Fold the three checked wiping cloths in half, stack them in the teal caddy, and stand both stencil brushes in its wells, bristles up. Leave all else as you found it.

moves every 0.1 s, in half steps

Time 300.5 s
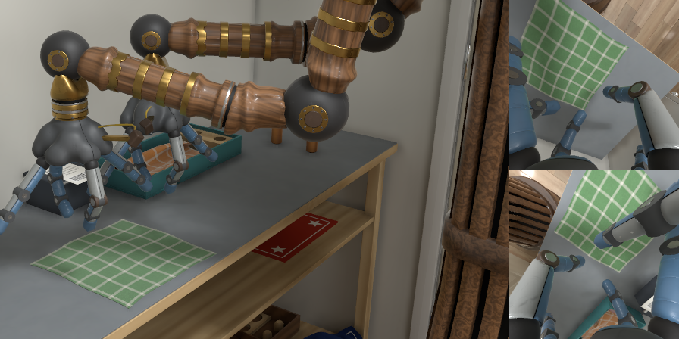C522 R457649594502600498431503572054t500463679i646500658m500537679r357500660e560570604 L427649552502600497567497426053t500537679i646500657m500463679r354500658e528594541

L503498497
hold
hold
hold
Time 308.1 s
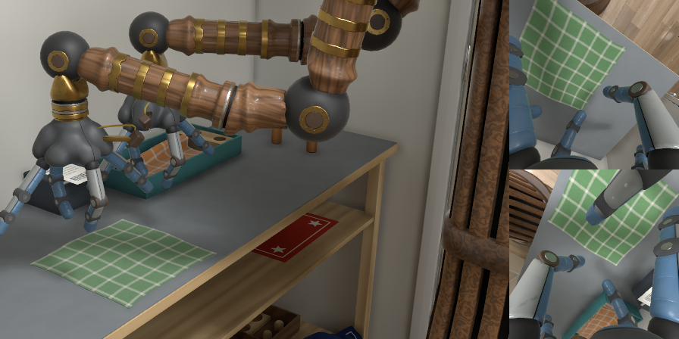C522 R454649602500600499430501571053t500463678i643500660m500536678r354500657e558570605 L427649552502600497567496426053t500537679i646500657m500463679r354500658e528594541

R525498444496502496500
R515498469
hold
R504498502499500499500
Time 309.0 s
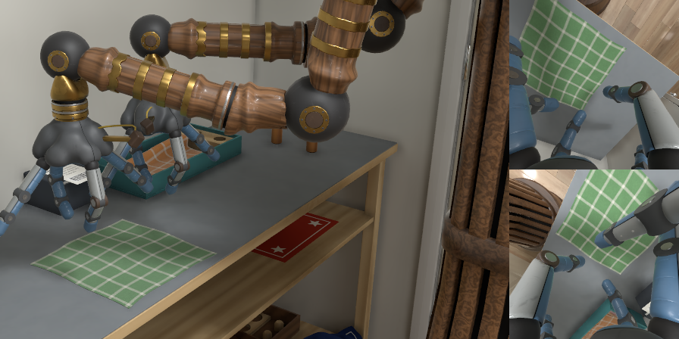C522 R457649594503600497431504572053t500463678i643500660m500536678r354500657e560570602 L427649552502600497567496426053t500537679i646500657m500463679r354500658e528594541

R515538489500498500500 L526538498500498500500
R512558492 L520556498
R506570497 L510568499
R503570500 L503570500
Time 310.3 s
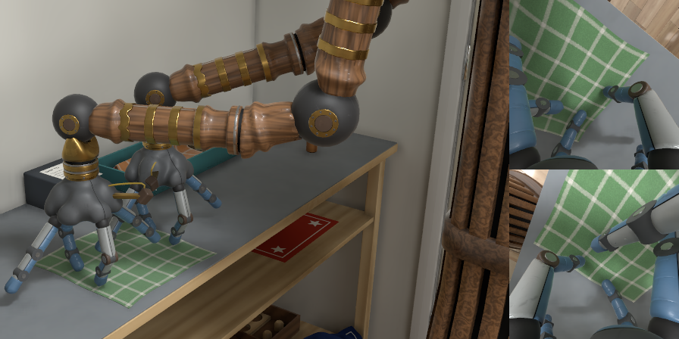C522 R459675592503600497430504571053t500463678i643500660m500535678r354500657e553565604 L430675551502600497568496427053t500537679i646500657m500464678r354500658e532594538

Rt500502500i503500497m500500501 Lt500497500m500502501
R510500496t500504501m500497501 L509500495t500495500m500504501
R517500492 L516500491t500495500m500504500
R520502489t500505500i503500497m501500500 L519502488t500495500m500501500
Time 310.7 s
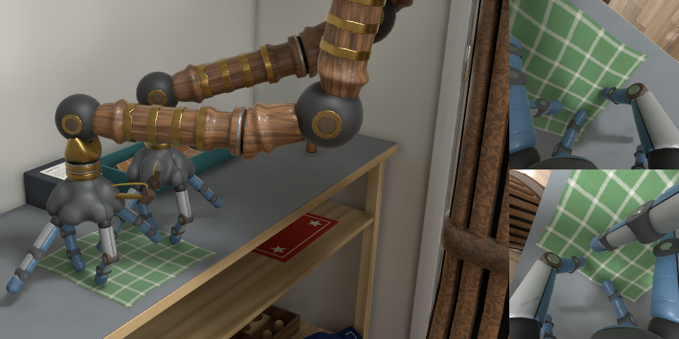C522 R460675591502600498430503571050t500467679i643500661m500537680r354500657e555567603 L431675551502600497568497426048t500532679i646500657m499464680r354500658e533595537

R520504489t500506499m500500499 L517502489t500495500m501501499
R519504491t500506500 L516502491t500495500
R517502492t500505500 L514502492t500495500
R516502494t500504500m500499499 L514502492t500495500
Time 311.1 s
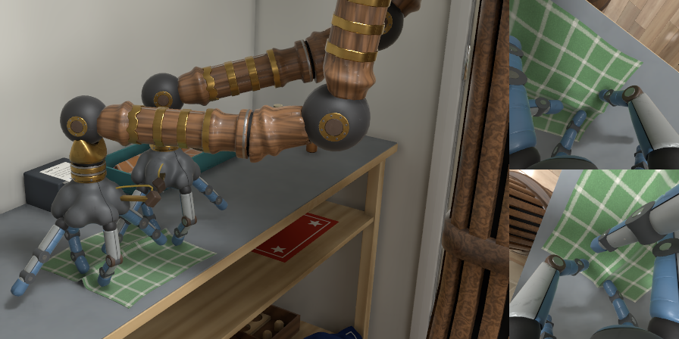C522 R462675590502600498430503571046t500474679i642500661m501540679r354500657e558569603 L434675549502600497568497426043t500525679i646500657m499463680r354500658e535595535

R516502494t500505500m499499500 L514502492t500495500
R516502494t500505500 L512502492t500495500
R514502495t500505500m499499500 L512502492t500495500m501502499
R514504495t500505500 L513502493t500494500
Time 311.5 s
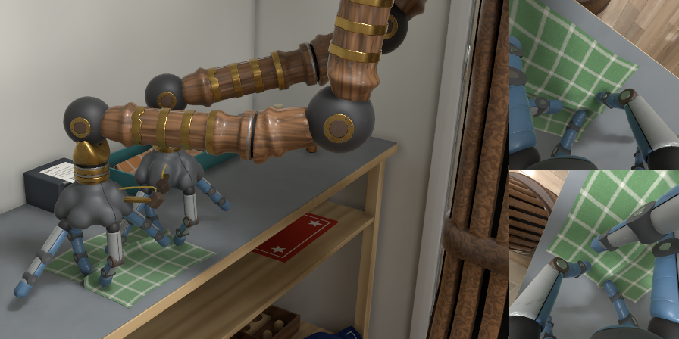C522 R464675588502600498430503571042t500480679i642500661m501541679r354500657e561571602 L435675548502600497568497426038t500519679i646500657m499462679r354500658e537595534

R514504495t500505500 L513502493t500494500
R514504495t500505500m499499500 L513502493t500494500m501501500
R514502495t500505500 L513500493t500494500
R516502494t500505500 L513502493t500494500
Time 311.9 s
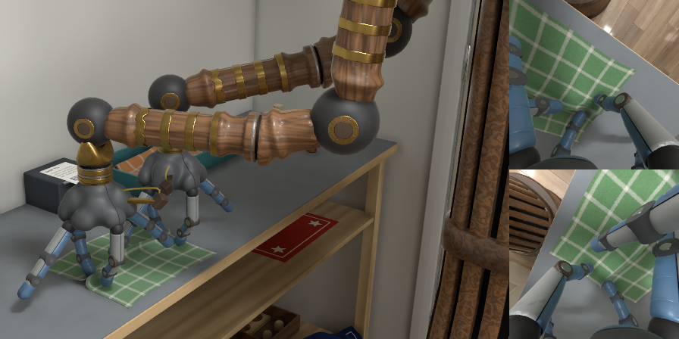C522 R466675587502600498430503571036t500486679i642500661m501542679r354500657e563572602 L437675546502600497568497426031t500512679i646500657m499461680r354500658e539595532

R514504495t500505500 L510502493t500494499
Rt500505500 L509502495t500494499m501502499
R509504497t500505500m499498499 L507502496t500494500
Rt500505500 Lt500495501
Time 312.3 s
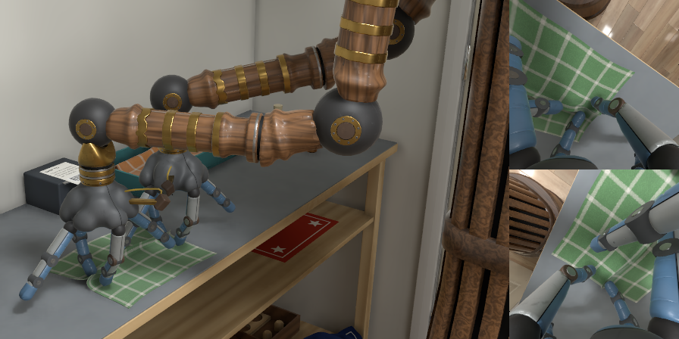C522 R466675587502600498430503571032t500492679i642500661m501544679r354500657e564573601 L438675546502600498568497426025t500504679i646500657m499460679r354500658e539595531

Rt500506500m499498499 Lt500495500m501507498
Rt500506501m499499500 Lt500489491i495500504m501522491r503500503
Rt500507495i502500498m499487496r503500502 Lt500499500i501500500m501500500r500500499
Rt500500499i504500496m499500500r501500500 Lt500493497i498500502m500509497r501500501
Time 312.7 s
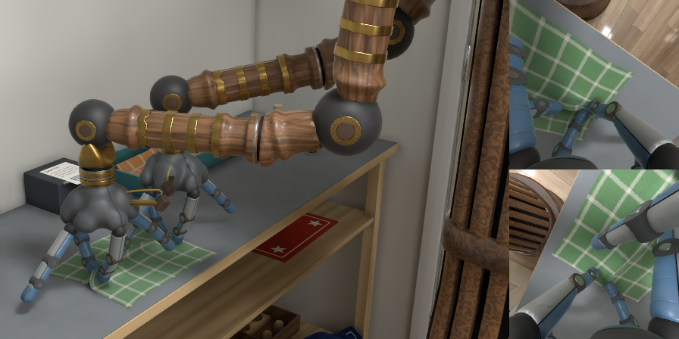C522 R467675587502600498430503571020t500501678i641500662m501540678r356500659e564573601 L438676546502600497568496426009t500498677i644500659m500470676r356500659e539596531

Rt500503499i504500496m499496499 Lt500484492i495500504m500519490r504500503
Rt500513494i502500498m499482493r503500503 Lt500470479i492500506m500537477r508500506
Rt500500501i505500496m500501501r498500499 Li492500506
Rm500500502 Li492500506m500533479r508500506
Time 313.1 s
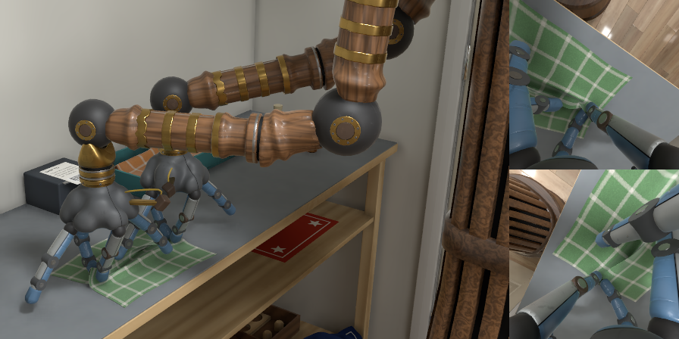C522 R467676586503600497430504571009t500504677i641500662m500533675r355500659e564573601 L438675546502600497568496427000t500491674i637500665m500473674r363500664e539596531

Rm500504504 Li492500505r508500505
Li492500505r508500505
Rm500499502 Li492500505r508500505
Rm500498501 Li492500505r508500505
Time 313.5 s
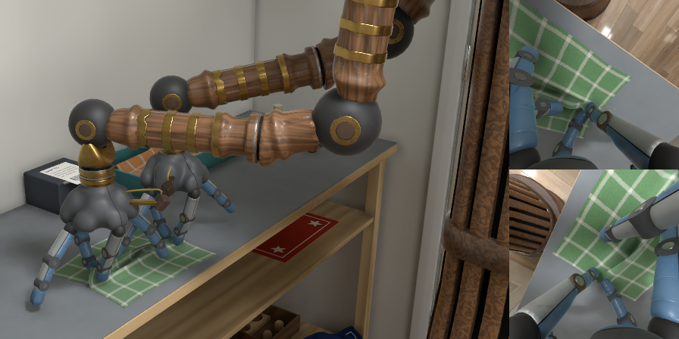C522 R467675587503600497430504571015t500499680i644500659m500533678r354500657e563573601 L438675546502600497568496427000t500491674i627500671m500473674r372500670e539595532

Rm500498501 Li492500505r508500504
Rm500497501 Li491500504r508500504
Rm500497501 L501500501i492500504r507500504
Rm500496501 Lr505500503
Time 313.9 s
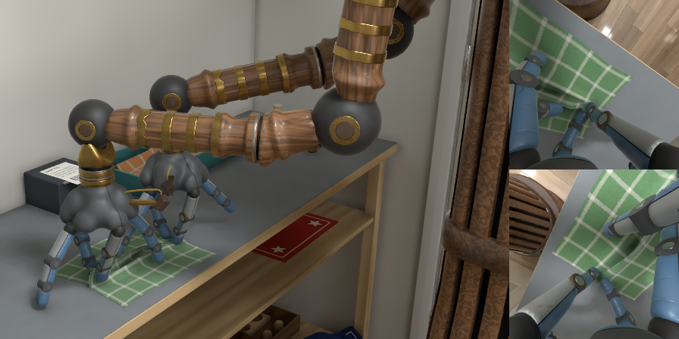C522 R466675587503600498430504571013t500499680i644500659m500531679r354500657e563573601 L438676546502600497568496426000t500491674i617500676m500473674r381500675e539595532

Rt500504498m500495498r501500501 Lr504500502
Rt500517491i499500501m500478489r504500503
Rt500528482i495500504m500464477r507500506
Rt500528479i491500507m500463474r508500506
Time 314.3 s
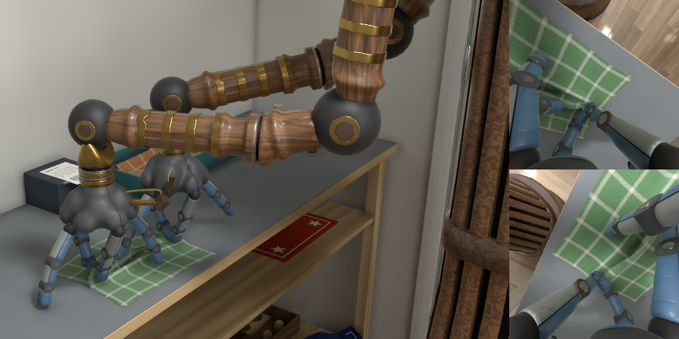C522 R467676587503600497430504571000t500507676i643500661m500521674r357500660e563573601 L438676546502600497568496427000t500491674i616500677m500473674r384500677e539595532

Ri491500507m500468477r508500506
Ri492500506r508500506
Rt500523482i492500505r508500505 L503498500
Ri492500505r508500505
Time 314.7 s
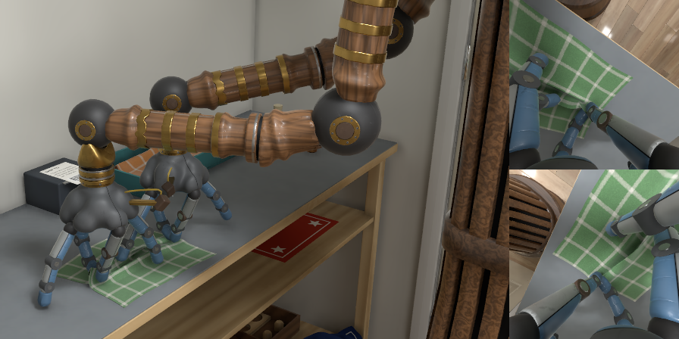C522 R467676587503600497430504571000t500508675i630500670m500521674r369500668e563573601 L438676546502600497568496427000t500491674i616500677m500473674r384500677e539595532

Ri492500505r508500505
Ri492500505r508500505
Ri493500504r508500505
Ri496500502r509500504
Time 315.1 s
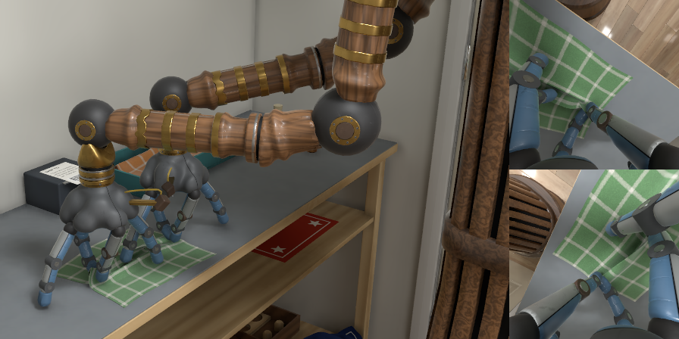C522 R467676587503600497430504571000t500508675i622500674m500521674r377500673e563573601 L438676546502600497568496426000t500491674i616500677m500473674r384500677e539595532

hold
Ri498500501r505500502
Ri498500501
R503498503
hold
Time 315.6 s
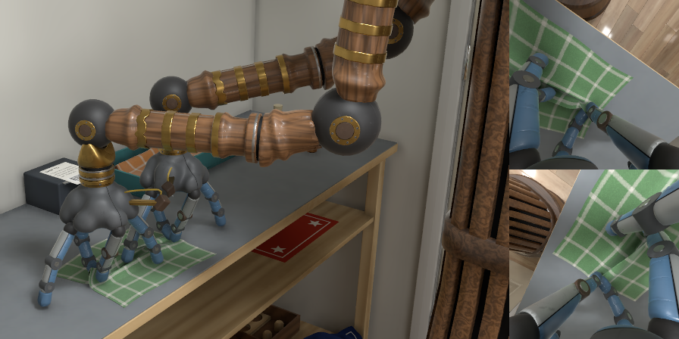C522 R467676587503600497430504571000t500508675i619500676m500521674r384500677e563573602 L438676546502600497568496426000t500491674i616500677m500473674r384500677e539595532

R503498500i499500500
Ri499500500
Rt500490505i527500481m500506505r470500481
R503496500m500504505 L503496500
R503484500m500503504 L503482500
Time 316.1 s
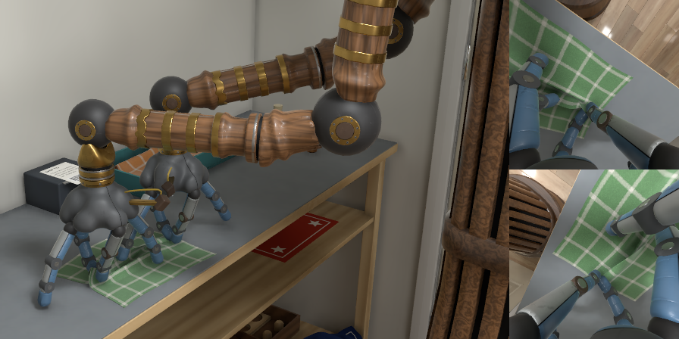C522 R467676587503600497430504571000t500505677i631500669m500521676r369500669e563573602 L438676546502600497568496426000t500491674i616500677m500473674r384500677e539595532

R503468500m500500502 L503468500
R503454500i503500498m500496501 L503454500
R503448500 L503448500
R504460502m500495500 L503460500
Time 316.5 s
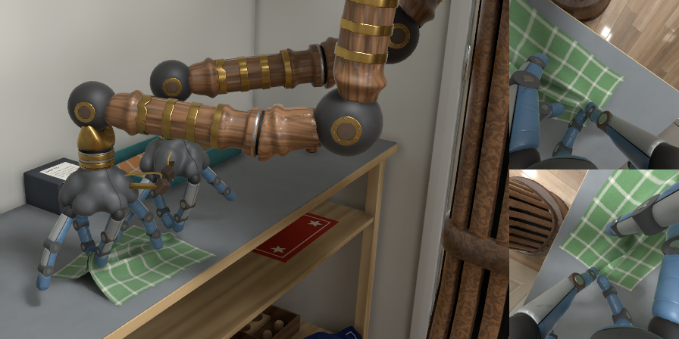C522 R467667587503600497430504571003t500498680i647500657m500521679r354500658e567575601 L438667546502600497568497426000t500491674i616500677m500473674r384500677e540596531

Rm500494499 L503482500
R501496501t500496500m500494500
Rt500496499m500495500
Rm500495500
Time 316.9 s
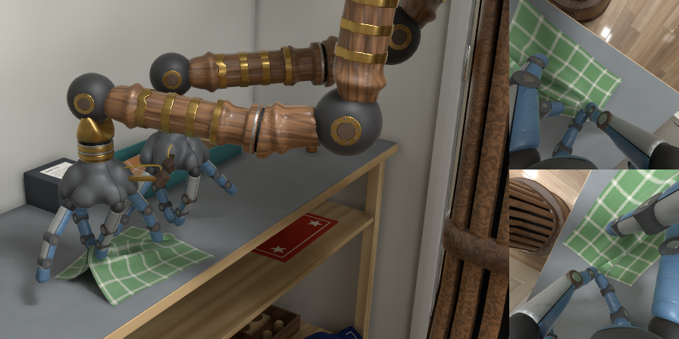C522 R467665587503600497430504571000t500496679i646500657m500515679r354500658e567575601 L438665546502600497568496426000t500491674i616500677m500473675r384500677e540595531

R503498500m500494500
R503492500m500494499 L503492500
R503478500m500494499 L503476500
R504472499t500509495i498500501m500486492r501500501 L503470500
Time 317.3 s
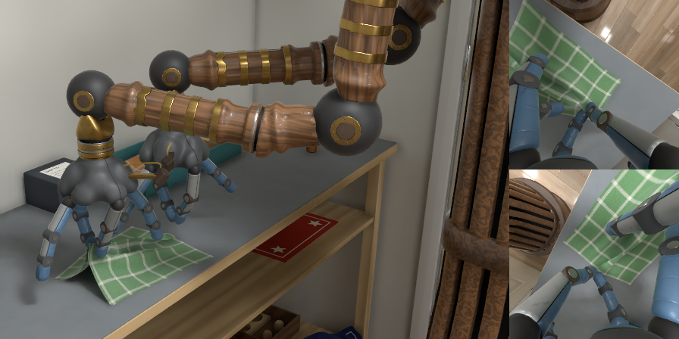C522 R467663587503600497430504571000t500493679i646500657m500510680r354500658e567576601 L438662546502600497568496427000t500491674i616500677m500473675r384500677e540595531

R504482499t500509495i493500506m500488492r509500508 L503482500
R503494500t500504498i492500506m500495497
Rt500502498i492500506m500496497r508500507
Ri492500506r503500502 L503498500
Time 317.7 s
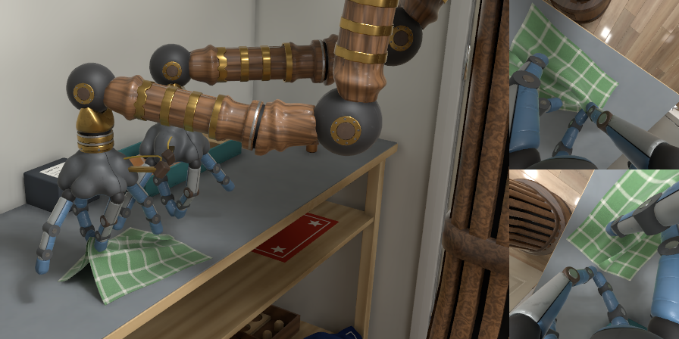C522 R467661587503600497430504571000t500494679i638500664m500510679r362500665e568576601 L438660546502600497568496426000t500491674i616500677m500473675r384500677e539595531

Ri493500505
R500498500t500501499i496500503m500497498r498500498
R492498500t500492501i503500498m500506500r493500494
R485498498t500483501i511500492m500517501
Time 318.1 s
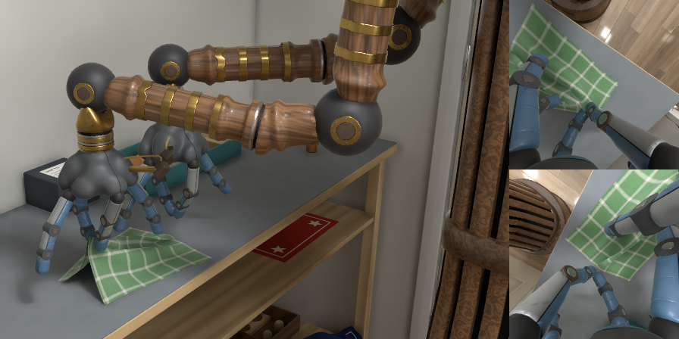C522 R466661587503600497430504571000t500492678i633500668m500510678r367500668e566575601 L438660546502600497568496426000t500491674i616500677m500473675r384500677e539595531

R480502499t500477501i513500490m500521501r492500494
R482510501t500482500
R490518501r494500495
R499526499r495500496
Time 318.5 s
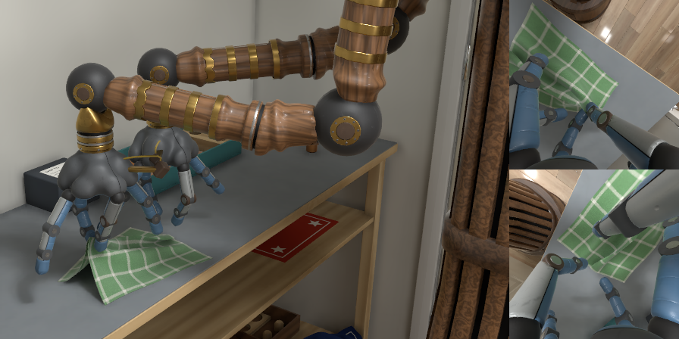C522 R462663587504600497430504571041t500469679i645500658m500530679r361500663e561571601 L438660546502600497568496427000t500491674i616500677m500473675r384500677e539595531

R503528500t500499500m500501500r495500496
R504526502t500501500
R503524500t500501500r495500496
R503520500r496500496
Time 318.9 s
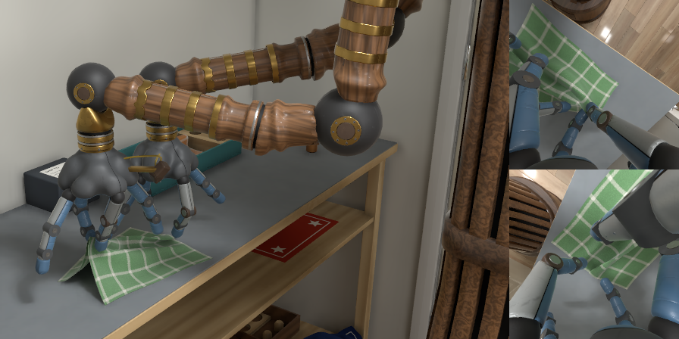C522 R462670587504600497430504571042t500469679i646500658m500531679r357500660e559569601 L438660546502600497568496426000t500491674i616500677m500473675r384500677e540595531

R503516500
R503512500
R503508500
R503508500
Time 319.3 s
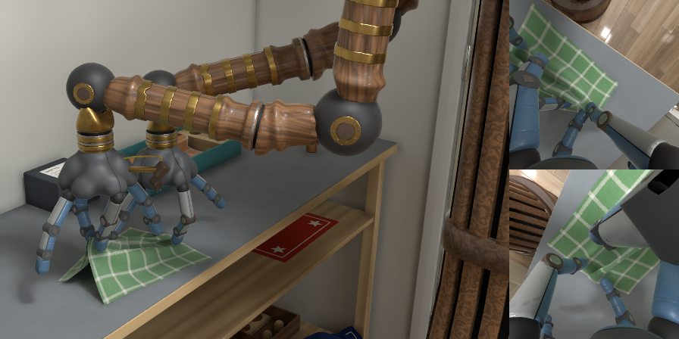C522 R461673587503600497430504571042t500470679i646500658m500531679r354500657e557568602 L438660546502600497568496427000t500491674i616500677m500473674r384500677e539595531

R503508500
R504506499
R503504500
R503504500
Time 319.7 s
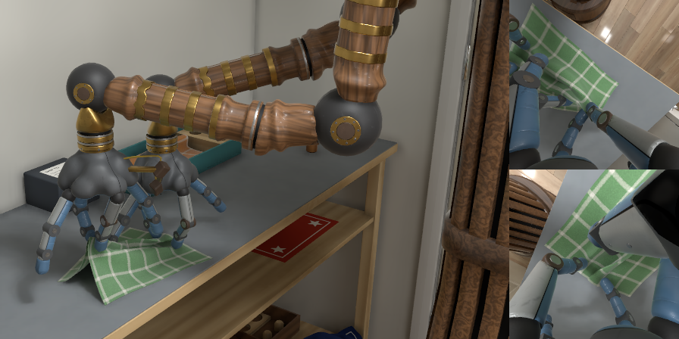C522 R461675586503600497430504571041t500470679i646500658m500531679r354500657e556567602 L438660546502600497568496426000t500491674i616500677m500473674r384500677e540595531

hold
hold
hold
R512500495t500504500m500496500 L504498499
R517500492t500505500 L506498497
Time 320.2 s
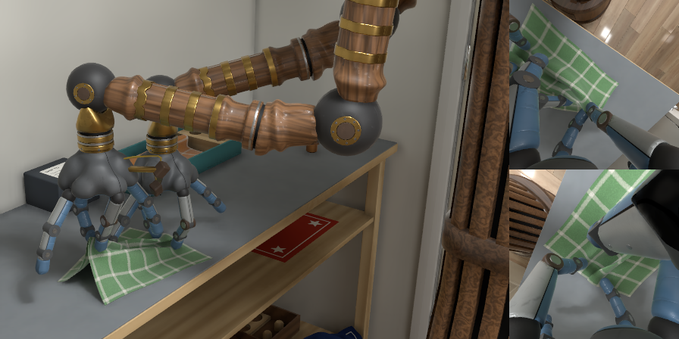C522 R462675586503600497430504571041t500470679i646500658m500531679r354500657e557568601 L438660546502600497568496426000t500491674i616500677m500473674r384500677e540595531

R520500489t500505500m500499500 L506498497
R519502491t500505500 L506498497
R516500494t500505500 L506498497
R516502494t500505500 L506498497
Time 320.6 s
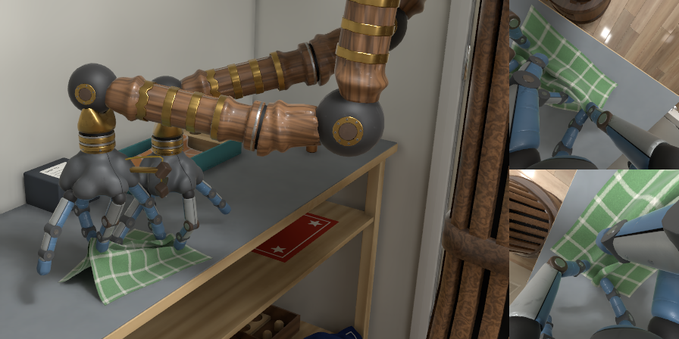C522 R464675584503600498430504571034t500477679i646500658m500531679r354500657e560570601 L439660545502600497568496426000t500491674i616500677m500473674r384500677e540596531

R516502494t500505500
R516502494t500505500 L504498499
R513502493t500505500 L504496499
R513502493t500505500 L506496497
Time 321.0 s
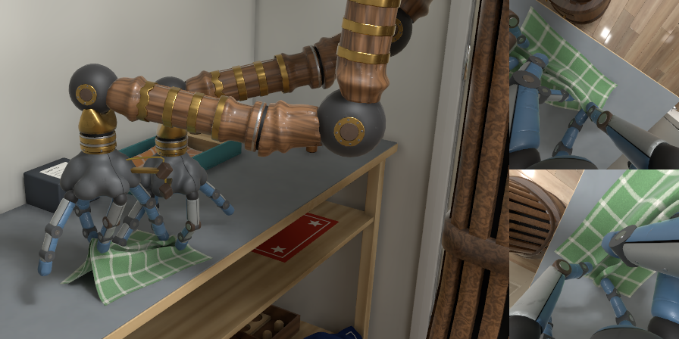C522 R466675583502600498430503571029t500483679i646500658m500532680r354500657e563572600 L439660545502600497568496426000t500491674i616500677m500473674r384500677e541596530

R514502495t500505500m500498499
R514502495t500505500 L504498499
Rt500506500
Rt500506500
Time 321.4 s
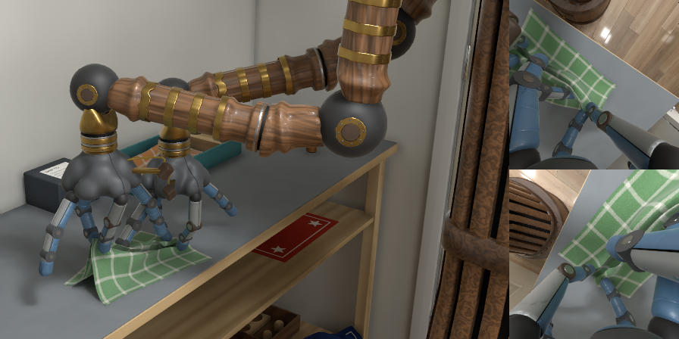C522 R467675582503600498430504571024t500489679i646500658m500532679r354500657e564573600 L440660544502600497568496427000t500491674i616500677m500473674r384500677e541596530

Rt500506500m500499500
Rt500507500
Rt500510497i499500500m499490496r501500501
Rt500518487i496500504m499472486r506500505
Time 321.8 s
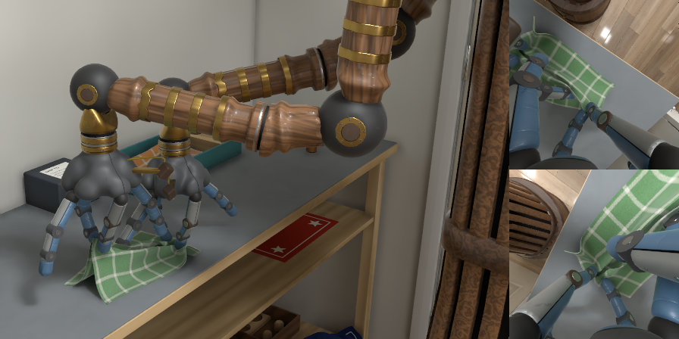C522 R467675582503600497430504571015t500497680i645500658m501531679r354500657e564573600 L440660545502600497568496426000t500491674i616500677m500473674r384500677e541596530

Rt500527478i492500506m499459474r508500506
Rt500524479i492500506m500463475r508500506
Rt500523481i492500506m500466477r508500506
Ri492500506r508500506
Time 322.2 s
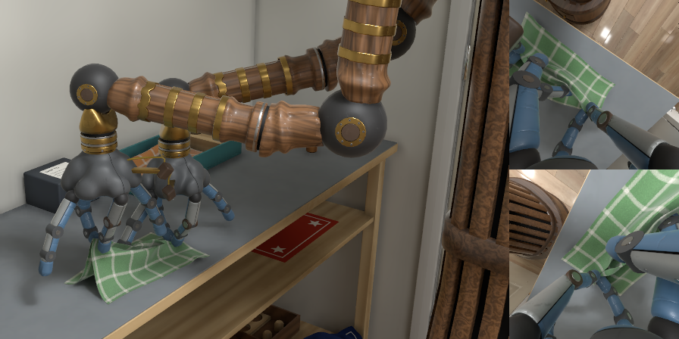C522 R467676582503600498430504571000t500503674i637500665m500521675r363500664e564573600 L440660545502600497568496426000t500491674i616500677m500473674r384500677e541596530

Ri492500505m500465476r508500505
R509502497i492500505m501465475r508500505
Rt500522483i492500505m501463473r508500505 L503498500
Ri492500505r508500504
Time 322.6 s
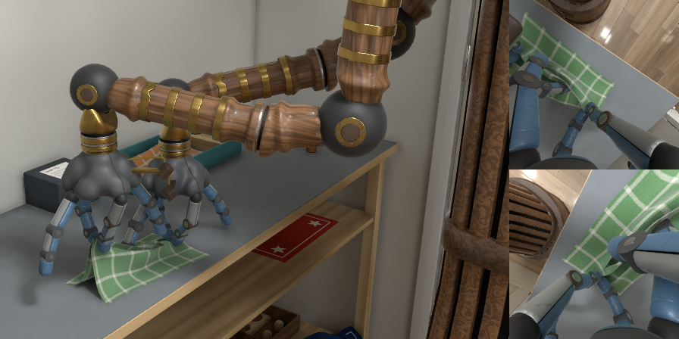C522 R468675582503600497430504571000t500505673i628500671m499522676r373500671e564573600 L440660545502600497568496427000t500491674i616500677m500473674r384500677e541596530

Ri491500505r508500504
Rt500523483i492500504r507500504
R503496500i494500503r505500503
R503484500i495500502r505500503
